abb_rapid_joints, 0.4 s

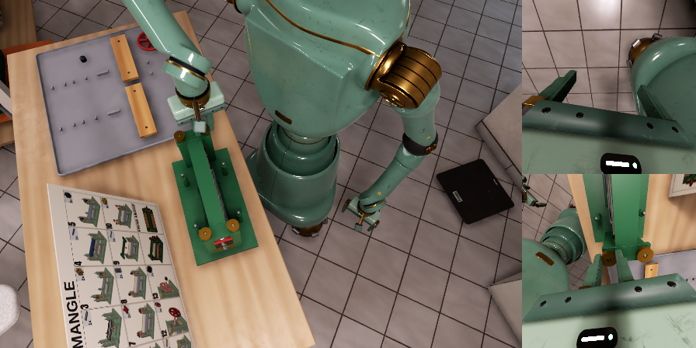R joints 142 20 -123 120 141 -70 33, 379 -76 1038, 0 1 -100, 91 -42 0, 24. L joints -18 20 -17 56 28 -30 14, 75 344 423, 1 0 -100, 0 -100 0, 110. Torso joints 300. Base. Camera 645 315 1765, -32 -26 -91, -64 77 1
T_ROB_R: MoveAbsJ [142.4,20.3,-123.3,120.0,141.3,-70.1,33.2], vmax, fine, tool0;
T_ROB_R: g_MoveTo 23.6;
T_ROB_L: MoveAbsJ [-17.6,20.2,-17.4,56.3,28.4,-30.0,13.6], vmax, fine, tool0;
T_ROB_L: g_MoveTo 110.0;
Set_torso [299.8];
Set_base [0.0,0.0,0.0];

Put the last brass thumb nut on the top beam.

T_ROB_R: MoveAbsJ [143.4,19.0,-124.4,119.9,141.5,-69.1,87.4], vmax, fine, tool0;
T_ROB_R: g_MoveTo 0.0;
T_ROB_L: MoveAbsJ [-17.6,20.2,-17.3,56.3,28.4,-30.0,13.6], vmax, fine, tool0;
Set_base [-0.1,-0.2,0.0];
